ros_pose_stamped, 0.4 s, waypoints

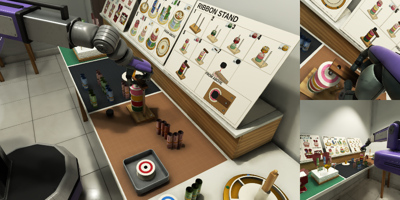R 649 -324 155, 0 0 -100, 99 11 -1, 5, tips 18 29 104, 18 66 105, 7 32 73, -8 29 66, -17 31 58. Base. Camera 444 -988 616, 27 74 -61, 94 -35 0
pose: {position: {x: 0.6488, y: -0.3240, z: 0.1546}, orientation: {x: -0.665, y: -0.747, z: 0.003, w: 0.001}}
gripper: {position: 0.0053}
thumb: {thumb_x: 0.0177, thumb_y: 0.0288, thumb_z: 0.1041}
index: {index_x: 0.0178, index_y: 0.0658, index_z: 0.1047}
middle: {middle_x: 0.0066, middle_y: 0.0324, middle_z: 0.0728}
ring: {ring_x: -0.0079, ring_y: 0.0290, ring_z: 0.0659}
little: {little_x: -0.0171, little_y: 0.0306, little_z: 0.0581}
base: {forward: 0.0000, left: 0.0000, turn_left: 0.000}

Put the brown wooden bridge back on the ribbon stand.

pose: {position: {x: 0.6487, y: -0.3236, z: 0.1499}, orientation: {x: -0.664, y: -0.747, z: 0.003, w: 0.015}}
gripper: {position: 0.0000}
thumb: {thumb_x: 0.0176, thumb_y: 0.0312, thumb_z: 0.1027}
index: {index_x: 0.0182, index_y: 0.0618, index_z: 0.1033}
middle: {middle_x: 0.0065, middle_y: 0.0325, middle_z: 0.0734}
ring: {ring_x: -0.0081, ring_y: 0.0295, ring_z: 0.0654}
little: {little_x: -0.0166, little_y: 0.0307, little_z: 0.0588}
base: {forward: 0.0000, left: 0.0003, turn_left: 0.000}
